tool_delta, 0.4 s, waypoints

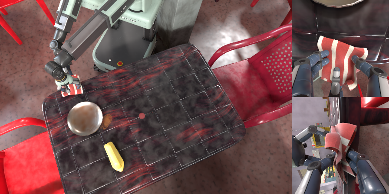R -446 1134 503, 40 22 -89, -10 97 20, 3, tips 0 -12 147, 12 6 148, -12 9 148. L -434 1120 457, 1 100 0, -91 1 -41, 56, tips 0 37 146, 12 -36 147, -12 -36 147. Camera 1860, 0 94 34, 100 0 0

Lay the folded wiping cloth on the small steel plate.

R500500501500500500497t500515494i500492495m500490496 L499501507498500500499t500501500i500501501m500502501
